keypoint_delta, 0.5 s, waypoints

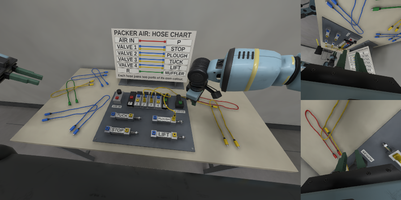R 240 413 340, 29 95 10, -61 26 -75, 25. L -479 269 340, 72 67 18, -25 0 97, 25. Base. Head 5 50. Camera 521, 0 76 64, 100 0 0

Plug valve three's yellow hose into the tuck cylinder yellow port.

R573536554568462452595447434 L500500500
